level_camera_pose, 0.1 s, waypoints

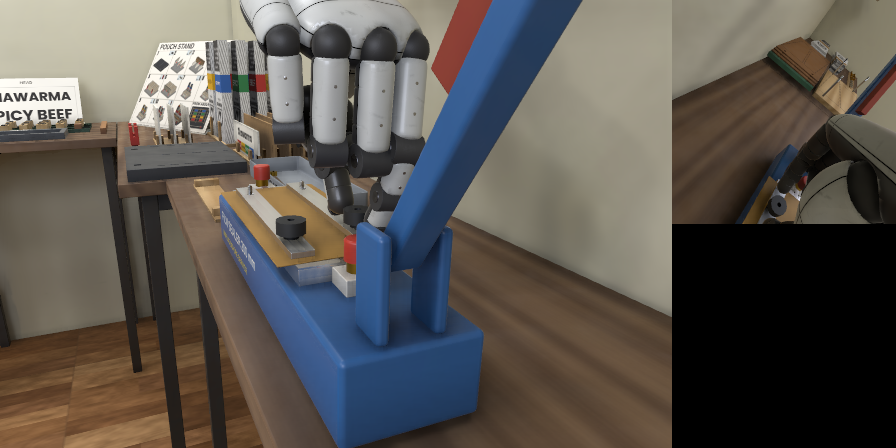R 16 102 377, 0 100 0, 47 0 -88, 18, tips 21 39 176, 22 95 178, 9 62 101, -14 57 93, -31 57 80. Base. Camera 205, 0 31 95, 100 0 0
R504525344500600500547500412018t500500500i500500500m500500500r500500500l500500500 B500500500

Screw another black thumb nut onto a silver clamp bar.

R504525344500600500559500420019t499500500i500499500m500500503l500500502
